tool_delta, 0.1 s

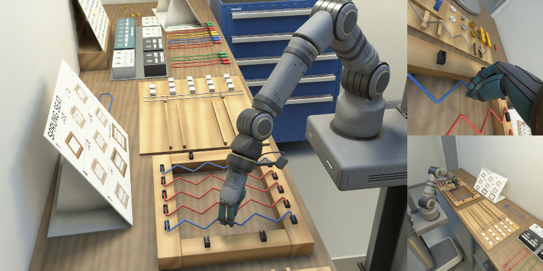R 45 695 810, -6 100 6, -52 2 -85, 1, tips 13 33 105, 20 47 106, 5 46 106. Base. Camera 743, -1 51 86, 100 2 0

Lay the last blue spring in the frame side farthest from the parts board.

R500500503500500501499t500505499i499499500m500498499 B500500500
